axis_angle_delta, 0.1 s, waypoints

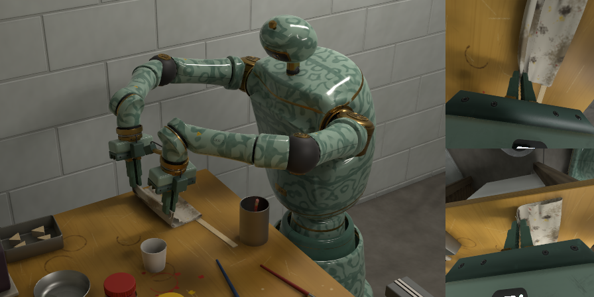R 641 -12 944, 6 25 -97, -100 -5 -8, 6. L 622 147 945, 9 -11 -99, -99 -7 -8, 6. Camera 1240 1417 1887, -46 -75 -48, -85 52 0

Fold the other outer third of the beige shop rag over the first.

right position: -2.4 -0.2 -0.5; rotation: 0.09 -1.00 0.00 4.3; gripper: 0.5
left position: -3.0 -0.2 -0.4; rotation: 0.02 -0.99 -0.13 3.9; gripper: 0.6
